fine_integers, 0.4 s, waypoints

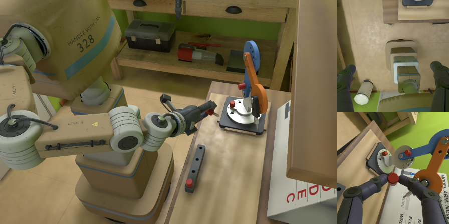R 533 -184 197, 36 80 -49, 58 21 79, 16, tips 0 -16 147, 0 16 147. L 392 119 363, 0 0 -100, 0 -100 0, 126, tips 0 75 146, 0 -74 147. Base. Camera 633 -709 788, -26 62 -74, 95 29 -9
53266,-18438,19730,-11517,-24384,-15877,1573,0,-1615,14658,0,1618,14687,39192,11857,36322,-31388,18,30,12610,0,7455,14602,0,-7406,14654,0,0,0

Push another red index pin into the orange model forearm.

54592,-12631,23883,-6052,-26856,-19171,98,0,-1238,14473,0,989,14465,39199,11871,36321,-31400,17,32,12610,0,7455,14602,0,-7406,14654,1,10,0
